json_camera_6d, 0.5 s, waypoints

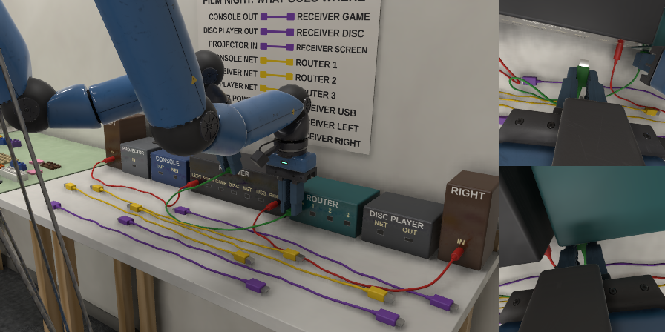R 89 87 1038, 3 94 34, 79 19 -58, 16. L -39 -1 1058, 21 82 53, 79 18 -58, 16. Base. Camera 426, 0 -96 -29
{"right": {"position": [0.089, 0.087, 1.038], "rotation": [0.610, -0.291, 0.737, 0.791, 0.185, -0.583], "gripper": 0.016}, "left": {"position": [-0.039, -0.001, 1.058], "rotation": [0.570, -0.546, 0.614, 0.795, 0.176, -0.581], "gripper": 0.016}, "base": [0.000, 0.000, 0.000]}

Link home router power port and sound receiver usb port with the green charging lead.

{"right": {"position": [0.099, 0.084, 1.049], "rotation": [0.610, -0.303, 0.732, 0.791, 0.185, -0.583], "gripper": 0.000}, "left": {"position": [-0.038, 0.000, 1.059], "rotation": [0.570, -0.544, 0.615, 0.795, 0.176, -0.581], "gripper": 0.000}, "base": [0.000, 0.000, 0.000]}
